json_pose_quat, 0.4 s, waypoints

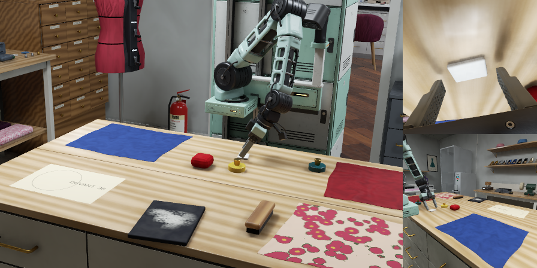R 503 35 28, 9 -49 -87, 98 17 0, 72. Camera 2324 608 724, -88 -36 -32, -39 92 3
{"arm": {"position": [0.503, 0.035, 0.028], "rotation": [0.198, 0.621, 0.740, -0.167], "gripper": 0.072}}

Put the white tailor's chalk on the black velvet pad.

{"arm": {"position": [0.503, 0.034, 0.016], "rotation": [0.199, 0.614, 0.746, -0.165]}}
